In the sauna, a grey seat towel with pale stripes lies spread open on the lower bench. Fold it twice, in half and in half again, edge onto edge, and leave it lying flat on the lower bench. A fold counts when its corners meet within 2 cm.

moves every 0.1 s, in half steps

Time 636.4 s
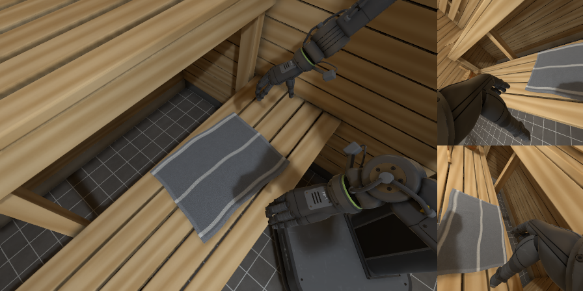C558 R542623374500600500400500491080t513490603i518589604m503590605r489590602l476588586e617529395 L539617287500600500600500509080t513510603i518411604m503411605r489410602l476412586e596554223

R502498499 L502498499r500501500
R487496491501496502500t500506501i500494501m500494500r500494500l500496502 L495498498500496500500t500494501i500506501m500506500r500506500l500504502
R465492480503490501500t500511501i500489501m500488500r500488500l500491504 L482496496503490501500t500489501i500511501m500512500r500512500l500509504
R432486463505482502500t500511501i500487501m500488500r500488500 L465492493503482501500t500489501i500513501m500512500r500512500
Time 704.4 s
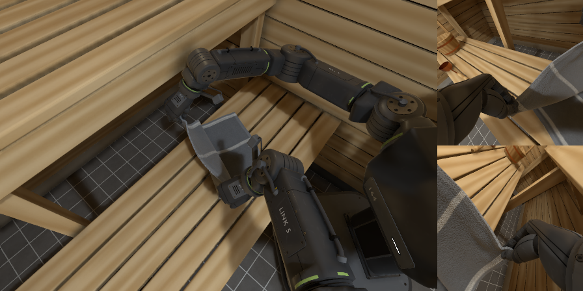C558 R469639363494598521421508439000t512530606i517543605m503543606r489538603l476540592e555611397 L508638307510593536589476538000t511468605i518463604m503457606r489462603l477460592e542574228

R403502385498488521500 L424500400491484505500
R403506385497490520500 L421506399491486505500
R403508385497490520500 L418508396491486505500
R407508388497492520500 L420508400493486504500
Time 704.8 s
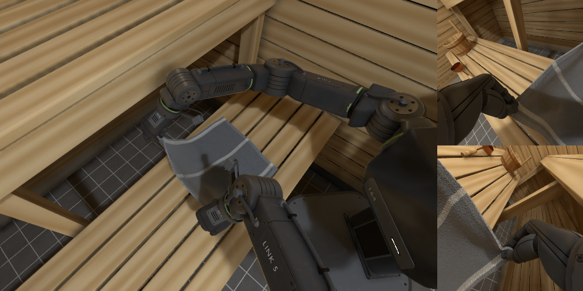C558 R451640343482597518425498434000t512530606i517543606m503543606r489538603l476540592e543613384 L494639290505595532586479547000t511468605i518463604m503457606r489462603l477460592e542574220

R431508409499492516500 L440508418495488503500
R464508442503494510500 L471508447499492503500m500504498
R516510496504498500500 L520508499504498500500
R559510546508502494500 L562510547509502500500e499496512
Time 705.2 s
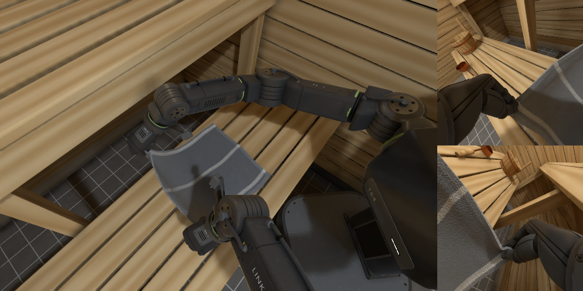C558 R445641334477596518427496432000t512530606i517543606m503543606r489538603l476540592e537614374 L489640282503595532584480550000t511468605i518463604m503457606r489462603l477460592e543576215

R590516580508504489500 L592514579513506498500e495494530
R605522595509504487500 L605522595513508498500e492496542
R606534598508504485500 L607536596513510495500e487508549
R606548597509506482500 L605550595513510495500
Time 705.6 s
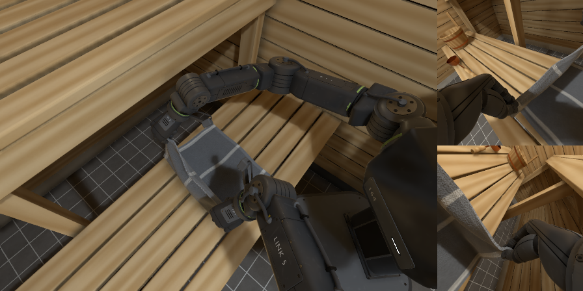C558 R459644347483596523426502433000t512530606i517543606m503543606r489538603l476540592e547615388 L503643295505593537586477546000t511468605i518463604m503457606r489462603l477460592e542575220

R601562592510506479500 L601566588513510495500e478544554
R596574586510506479500 L596576581513510495500m501504499e477560552
R586576575511506481500 L584580572513510495500e479564547
R572574562510504484500 L571576560513510495500e483560542
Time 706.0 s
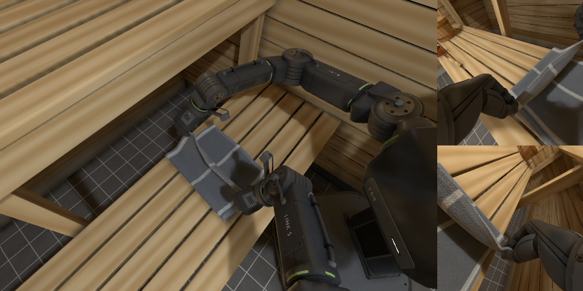C558 R475656362494596529424514436000t512530606i517543606m503543606r489538603l476540592e559616399 L519656310510589544587471539000t511469605i518463604m503458606r489462603l477460592e539582228

R555560546507504487500 L555564546512508496500
R539546532504502491500 L541550531508506498500t502490497
R525528519504502494500 L523530518t502491497
L513514509
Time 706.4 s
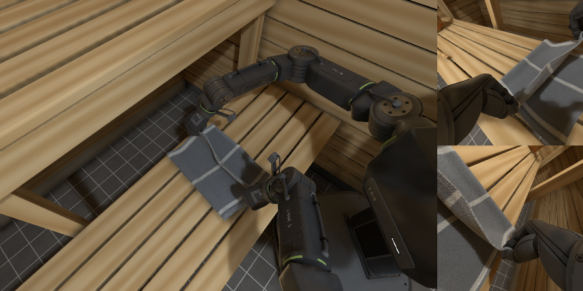C558 R482663368498595531424519438000t512530606i517543606m503543606r489538603l476540592e565616403 L525663315512588547588469535000t512469605i518463604m503458606r489462603l477460592e537589233

R506504504501500497500
L502500499502500499500
hold
hold
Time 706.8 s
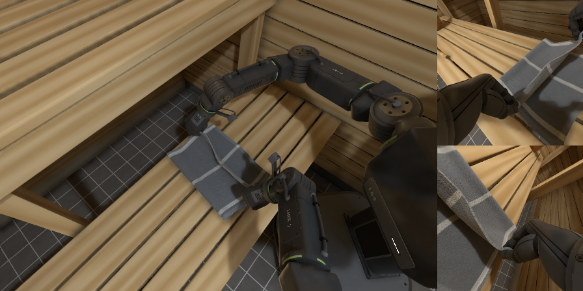C558 R482664368499595531424520438000t512530606i517543606m503543606r489538603l476540592e565616403 L526664316513587547588468535000t512469605i518463604m503458606r489462603l477460592e537590233

L502498499
hold
R505502506 L508504507
R514512518499500498500 L515514521e497530520
R523526536 L527526540e495560534
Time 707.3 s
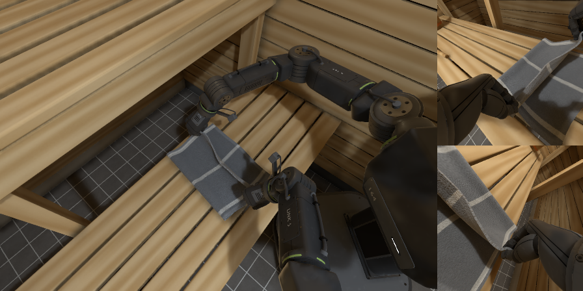C558 R482664369500595531425520438000t512530606i517543606m503543606r489538603l476540592e566616403 L526664317513587547588468535000t512469605i518463604m503458606r489462603l477460592e537591234

R531538552496500497500 L539538559e495590547
R538546561495500496500 L548546572e501608555
R541550567495500494500 L553552578e510618564
R540548565495500496500 L552550575t502490497e518616562
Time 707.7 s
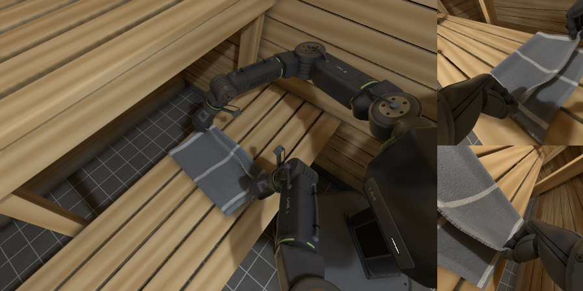C558 R488671377502596529425521437000t512530606i517543606m503543606r489538603l476540592e572615406 L533671326513587547588468535000t512469605i518463604m503458606r489462603l477460592e537605242

R535544556495500496500 L546544564e523602553
R528536546 L537536551t502488496i499504498m500504498e523580545
R522526534496500497500 L529528539501502502500t502491497i500502499m500503498e519554533
R516518523 L518520527
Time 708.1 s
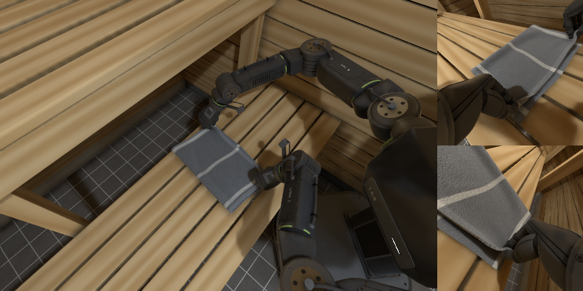C558 R492677385503596527425521437000t512530606i517543606m503543606r489538603l476540592e576614409 L539677335513587547588468535000t511469605i517464603m503458606r489462603l477460592e540619250

Li500502499
L505504506
hold
hold
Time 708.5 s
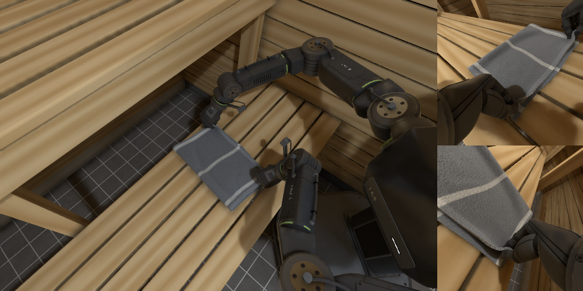C558 R493679387504596526426520436000t512530606i517543606m503543606r489538603l476540592e577614409 L540679338513587547589469534000t511469605i518464603m503458606r489462603l477460592e541621252

L502498499
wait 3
Rt501514495i501496498m501500498r500505500l499504501 Lt502495498i500496501m501499499r500495500l498495500
Rt500500498i501507500m501509500r499513501l499512501 Lt501504500i500487503m501491500r499489501l498488501
Rt500491499i501513500m501511499r499521501l500517500 Lt501509500i500482503m501490500r500483500l499483500
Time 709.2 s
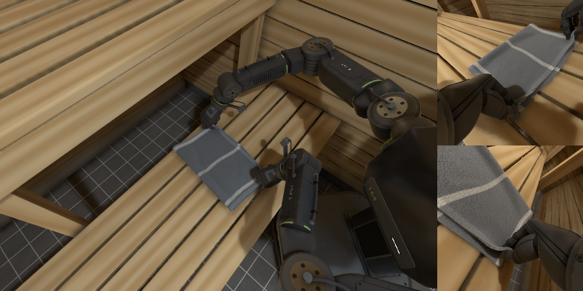C558 R493679387504596526426520436003t513530605i518545606m503548605r489546603l475547593e577614409 L540679338513587547589469534001t512470604i518459605m503453605r489455603l475453593e541621252

Rt500489499i500516500m500514500r500514500l501516499 Lt501510500i501485501m500487500r500488500l500484500
Rt500489500i500513499r501507499 Li500487499r501493499l501491499
Rt500495500i500506500r501504499l501506499 Li500491499r500494500l501496499
Lt500501500i500495500
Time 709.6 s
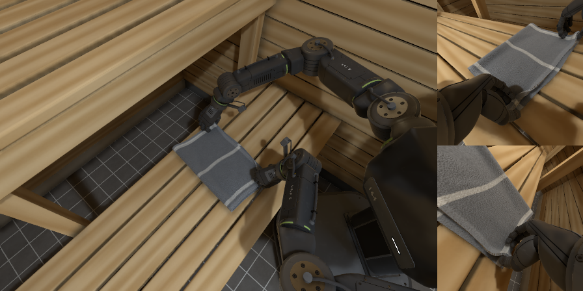C558 R493679387504596526426520436027t513519604i518559605m503559605r489558602l477560592e577614409 L540679338513587547589469534023t512478604i518443605m503443605r490444602l476441592e541621252

Lr500497500
Lr500498500
R500496500 L502498499
R500488500 L502488499
R502474499 L502476499e495478503
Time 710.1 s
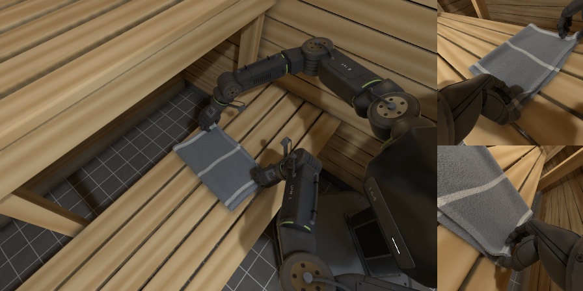C558 R493678387504596526426520436027t513519605i518559606m503559605r489560602l477561591e577614409 L540678338513587547589469534023t512479604i518442605m503442605r489443602l477441592e541621252

R502452499 L502454499e490454503
R502434499 L502434499e487434502
R502428499 L502428499r500501500e489432501
R502436499 L502436499e493440504
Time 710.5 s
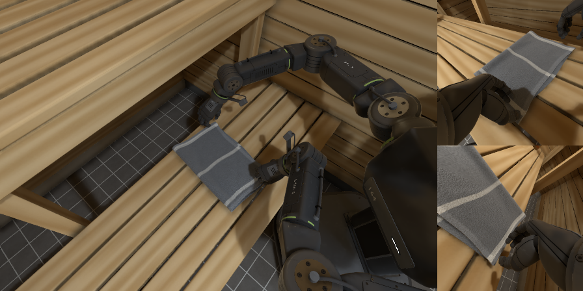C558 R493669387504596527426520436027t513519605i518559606m503559605r489560602l477561591e578611410 L540669338513587547589469534023t512479604i518442605m503442605r489442602l477441592e539613252

R502454499 L502456499e496458500
Le497476499
hold
hold
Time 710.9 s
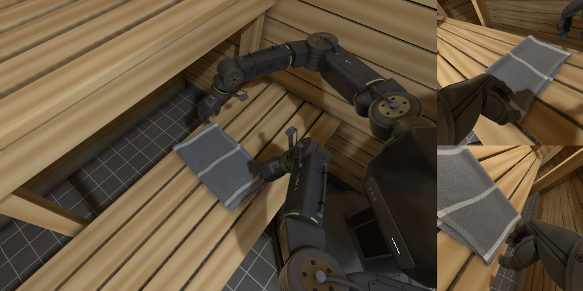C558 R493665387504596526426520436027t513519605i518559606m503559605r489560602l477561591e579610410 L540665338513587547589469534023t512479604i518442605m503442605r489443602l477441592e539608253

hold
hold
R502498499500490500500t500495500i500505500m500505500r500505500l500505500 L495500494497506504500t500506500i500495500m500495500r500494500l500494500
R502498499499480498500t500494500i500506500m500506500r500506500l500506500 L490500489495512507500t500508500i500493500m500493500r500492500l500492500
R502498499497466499500t500495500 L484502481492522511500e495498482
